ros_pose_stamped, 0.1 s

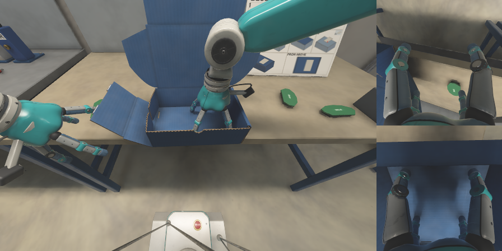R 419 -66 812, 0 0 -100, -73 69 0, 126, tips 0 -73 123, 74 0 123, 0 73 123, -73 0 123. L 333 250 855, 36 -24 -90, -69 58 -43, 126, tips 0 73 123, 73 0 123, 0 -73 123, -72 0 123. Base. Head 0 50. Camera 152 0 1108, 64 0 -77, 0 -100 0
right_pose: {position: {x: 0.4189, y: -0.0665, z: 0.8122}, orientation: {x: -0.395, y: 0.919, z: 0.000, w: 0.002}}
right_gripper: {position: 0.1261}
right_thumb: {thumb_x: 0.0000, thumb_y: -0.0731, thumb_z: 0.1230}
right_index: {index_x: 0.0736, index_y: 0.0000, index_z: 0.1230}
right_middle: {middle_x: 0.0000, middle_y: 0.0733, middle_z: 0.1231}
right_ring: {ring_x: -0.0728, ring_y: 0.0000, ring_z: 0.1231}
left_pose: {position: {x: 0.3325, y: 0.2504, z: 0.8553}, orientation: {x: -0.417, y: 0.882, z: -0.188, w: 0.113}}
left_gripper: {position: 0.1261}
left_thumb: {thumb_x: 0.0000, thumb_y: 0.0726, thumb_z: 0.1231}
left_index: {index_x: 0.0729, index_y: 0.0000, index_z: 0.1229}
left_middle: {middle_x: 0.0000, middle_y: -0.0731, middle_z: 0.1230}
left_ring: {ring_x: -0.0724, ring_y: 0.0000, ring_z: 0.1231}
base: {forward: 0.0000, left: 0.0000, turn_left: 0.000}
head: {pan: 0.000, tilt: 0.874}

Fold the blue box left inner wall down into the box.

right_pose: {position: {x: 0.4176, y: -0.0668, z: 0.8026}, orientation: {x: -0.395, y: 0.919, z: 0.001, w: 0.002}}
right_gripper: {position: 0.1185}
right_thumb: {thumb_x: 0.0000, thumb_y: -0.0683, thumb_z: 0.1249}
right_index: {index_x: 0.0648, index_y: 0.0000, index_z: 0.1265}
right_middle: {middle_x: 0.0000, middle_y: 0.0675, middle_z: 0.1256}
right_ring: {ring_x: -0.0726, ring_y: 0.0000, ring_z: 0.1238}
left_pose: {position: {x: 0.3464, y: 0.2458, z: 0.8693}, orientation: {x: -0.403, y: 0.897, z: -0.155, w: 0.098}}
left_thumb: {thumb_x: 0.0000, thumb_y: 0.0725, thumb_z: 0.1231}
left_index: {index_x: 0.0724, index_y: 0.0000, index_z: 0.1224}
left_middle: {middle_x: 0.0000, middle_y: -0.0742, middle_z: 0.1225}
left_ring: {ring_x: -0.0720, ring_y: 0.0000, ring_z: 0.1233}
